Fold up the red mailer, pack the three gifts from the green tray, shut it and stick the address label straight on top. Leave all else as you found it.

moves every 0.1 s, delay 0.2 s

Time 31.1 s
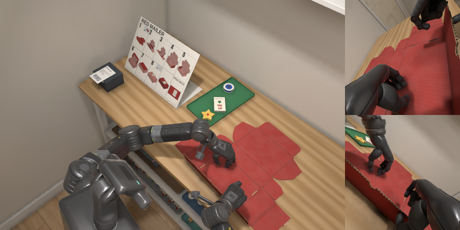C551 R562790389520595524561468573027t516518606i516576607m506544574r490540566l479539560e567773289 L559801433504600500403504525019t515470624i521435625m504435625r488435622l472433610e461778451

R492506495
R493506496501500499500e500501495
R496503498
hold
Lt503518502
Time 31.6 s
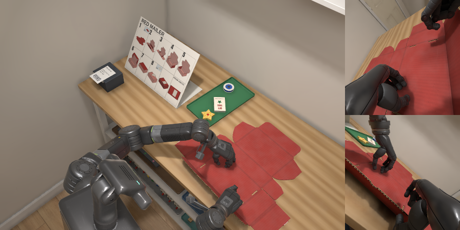C551 R559793386522594526560466572027t516517606i516576607m506544574r490540566l479539560e566775286 L559801433504600500403504525019t515470624i521435625m504435625r488435622l472433610e461778451

hold
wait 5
R503499503499499501500
R506497505498499501500
R510496508497499502500
R512496511496499503500
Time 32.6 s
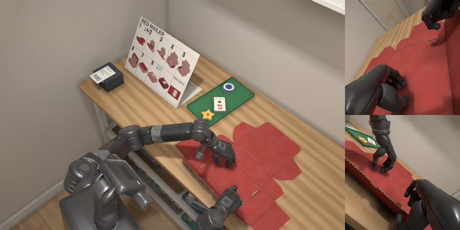C551 R560793387521594526560467573027t516517606i516576607m506544574r490540566l479539560e567774286 L559801433504600500403504525020t515470624i521435625m504435625r488435622l472433610e461778451

R513496513495500504500
R513497514494500505500
R512499514493500505500
R512500515493500505500t500501500
R513501514493500505500
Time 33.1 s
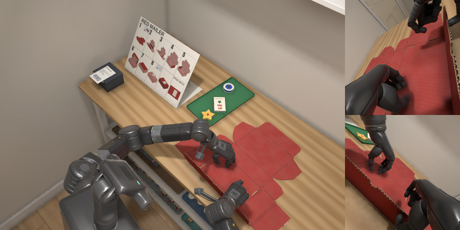C551 R566791392514597518561477576028t516517607i516576607m506544574r490540566l479539560e569770293 L559801433504600500403504525020t515470624i521435625m504435625r488435622l472433610e461778451

R513503514493500505500
R513505513494500505500
R513507512494500505500 Lt503517503
R512508511495500504500t499502499
R512510511496500503500t499502498
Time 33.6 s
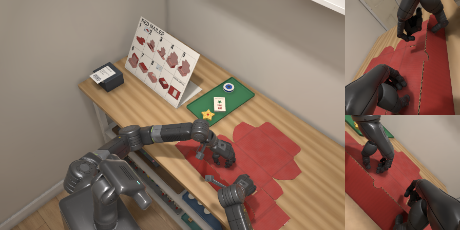C551 R572793398505600505562493578028t517516607i516576607m506544574r490540566l479539560e569768302 L559801433504600500403504525020t515470624i521435625m504435625r488435622l472433610e461778451

R511512510497500502500
R510514509t499502499
R509518508499501500500
R509522507t499502499
R508523506499500500500t499502499 L497520501
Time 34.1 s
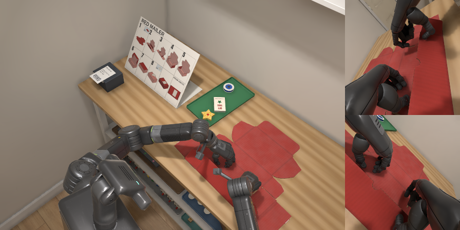C551 R576796402500600500562500578028t516517606i516576607m506544574r490540566l479539560e569768307 L558801433504600500403504525019t513469624i521435625m504435625r488435622l472433610e461778451

R508525505
R508526504t500503499 L498521501t507519503
Lt508519503
L499522501t509519503
hold
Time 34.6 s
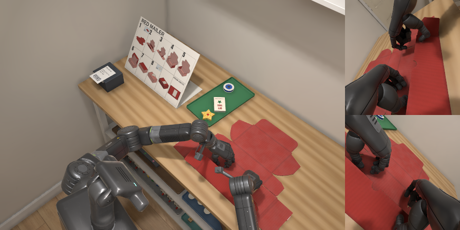C551 R577797403500600499562501578028t515517606i516576607m506544574r490540566l479539560e568768309 L558801433505600500403504525018t511468623i521435625m504435625r488435622l472433610e461778451

R503503503500500500500 L503503503500500500500t510519503
hold
L501504502499500500500t509516502
R499503499501500499500t501501500 Lt504508501
Lt503505501
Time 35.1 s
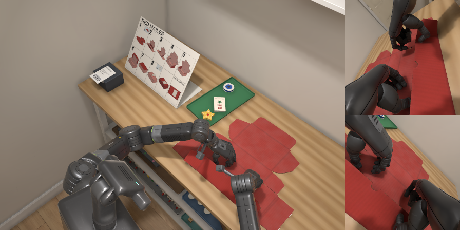C551 R579798405499600498562503578026t516519606i516576607m506544574r490540566l479539560e569768309 L560800434504600501403504525029t518480626i521435625m504435625r488435622l472433610e462777451

Rt501500500 Lt503503501
Lt502501500
Rt501499501 Lt502500500
Rt501498501 Lt501498500
Lt501497500
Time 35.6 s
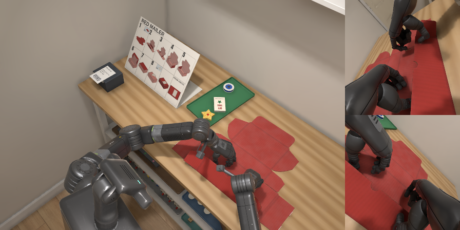C551 R578797404499600498562502578025t516519606i516576607m506544574r490540566l479539560e569768309 L559800434504600500403504525029t517479626i521435625m504435625r488435622l472433610e462777451

Rt500498501 Lt501495500
Lt501494499
R500503499 Lt500493499
R500500499502498498500t500499500 Lt500492499
R500496499505497496500 Lt500491499
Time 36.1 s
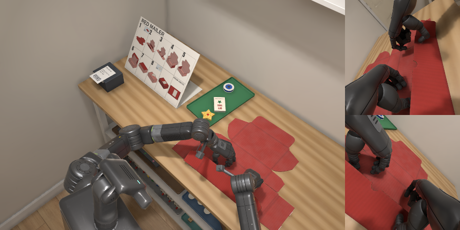C551 R578797404499600498562502578027t516518607i516576607m506544574r490540566l479539560e569768309 L559800434504600500403504525027t517477626i521435625m504435625r488435622l472433610e461777451

R499493496507497496500 Lt500490498
R496491493507498496500 Lt499492498
R493491489507499495500
R491492488506500495500
R491493487506500495500
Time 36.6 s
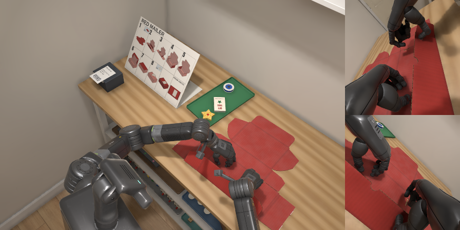C551 R577793403507599509559489580028t516516607i516576607m506544574r490540566l479539560e569769302 L559801433504600500403504525018t516469624i521435625m504435625r488435622l472433610e461778451

R490495487507500495500 Lt499499500
R490496486507500495500 Lt499500500
R490497486507500496500t499501500 Lt499501500
R490498486507500496500
R489500486506500496500e497504481 Lt499502500
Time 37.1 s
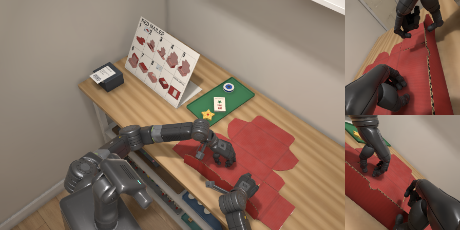C551 R573791397515597519557476578028t516517607i516576607m506544574r490540566l479539560e569771295 L559801433504600500403504525017t516468624i521435625m504435625r488435622l472433610e461778451

R489503488504500497500 Lt498502501
R490505489502500498500t501500500
R491506491 Lt498503501
R494504493
R496502496500500500500 Lt499504501
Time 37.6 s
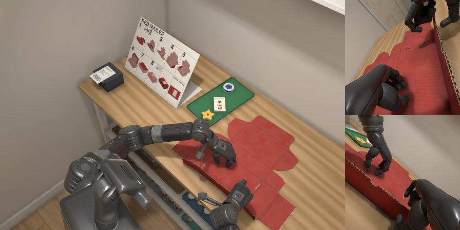C551 R568791391520594527556466576027t516517607i516576607m506544574r490540566l479539560e567774286 L559801433504600500403504525018t515468624i521435625m504435625r488435622l472433610e461778451

hold
Lt499504501
Lt499505501
hold
Lt498506501
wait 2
Lt498506501
hold
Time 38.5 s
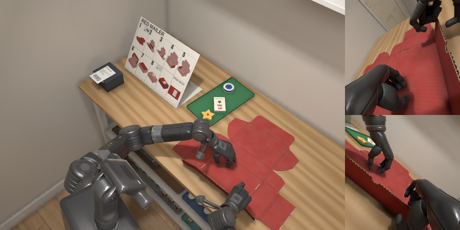C551 R567793389520594527556466576027t516517607i516576607m506544574r490540566l479539560e566775284 L559801433504600500403504525019t515469624i521435625m504435625r488435622l472433610e461778451

Lt498507501
R498499499
hold
Lt499507501
hold
Lt499508501
R499496500 L497503501t498512501i500496500m500496500r500496500l500495500
R499487500 L497499501t498520501i500490500m500490500r500490500l500490500
R501477501 L497495501t498521501m500491500r500491500
R507471505498501501500 L498491499500498500500t499518500
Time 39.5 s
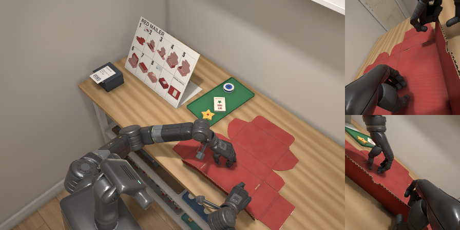C551 R567792389520594527556466576027t516517607i516576607m506544574r490540566l479539560e567774284 L559801433504600500403504525024t515472624i521433625m504433625r488433622l472431610e461778451

R516472510496502503500 L499490496500497500500t501502500
R528480516493503506500 L499493494500495500500t502493500
R536490521491504507500e506481529 L499497492500494501500t502490500
R539496525491505506500 L499499491500494501500
R538499527493505505500 L498498490500494501500
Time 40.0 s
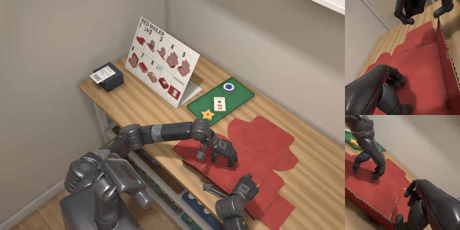C551 R576780394515597519560476576027t516517607i516576607m506544574r490540566l479539560e570765294 L559798432504600500402504520046t514486625i521425625m504426625r488425622l472424610e462777451

R537504529495505505500 L498499490500494501500
R536505530496505503500 L499498491500494501500
R535505529496505503500 L499498490500494501500
R535505530497505503500 L499498490500493501500
R536505531497505503500 L498499491500493501500
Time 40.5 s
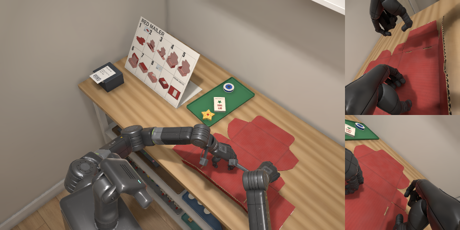C551 R595782408506600507568491573027t516517607i516576607m506544574r490540566l479539560e570760314 L559798427502600500400502509041t515481625i521425625m504426625r488425622l472424610e464777450

R535506530497504502500 L498499491500494501500
R530504525497504502500 L499499492500495501500
R523503518498503501500 L499498493500496501500
R512501509
hold
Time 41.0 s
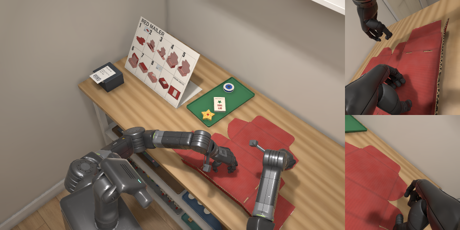C551 R611784421500600501573500568027t516517607i516576607m506544574r490540566l479539560e564753332 L558798423500600500400500499041t515481625i521425625m504426625r488425622l472424610e465778449

R500500499
hold
hold
R499500498 L500499499
R500499496500501500500 L500499498 B500499502
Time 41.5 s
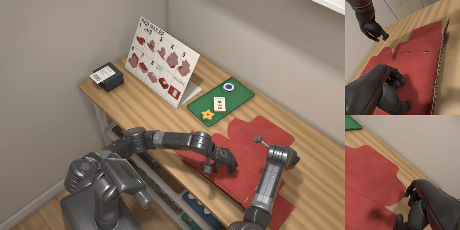C551 R615785424500600500574500567027t516517607i516576607m506544574r490540566l479539560e561750338 L558797422499600500400499497041t515481625i521425625m504426625r488425622l472424610e466778448

R501499494 L501499496500501500500 B501499504
R501499492500502500500 L501499494 B502498506
R501500490 L501499493500502500500 B502498508
R501499488500502500500 L502500492500502500500 B503497510
R502498485500503500500e508501487 L502499491500503500500 B504496512
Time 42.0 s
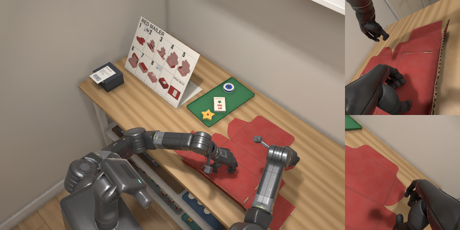C551 R615785424500600500575500567027t516517607i516576607m506544574r490540566l479539560e563751337 L558797422499600500400499497041t515481625i521425625m504426625r488425622l472424610e466778448

R503498484500503500500 L502499490500503500500 B504496513
R504499482500503500500 L503499488500503500500 B504496515
R502498480500503500500 L503498487500503499500 B505495516
R502499479500503500500 L503499486500504500500 B506495518
R504500477500504500500 L504500485500504500500 B506494519
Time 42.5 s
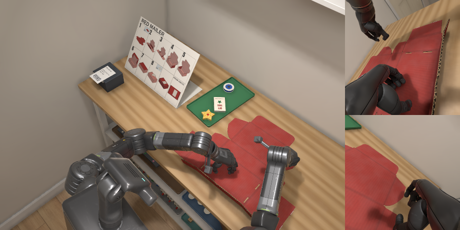C551 R615785424500600500575500567027t516517607i516576607m506544574r490540566l479539560e570753334 L558797422499600500400499497041t515481625i521425625m504426625r488425622l472424610e466778447

R504499476500504500500 L504500485500504500500 B506494521
R504498475500505500500 L504499484500505500500 B506494522
R504499474499505500500 L503498483500505500500 B507494523
R504499474499505500500 L503498483500505500500 B507493523
R504499473500505501500 L504499482500505500500 B507493523
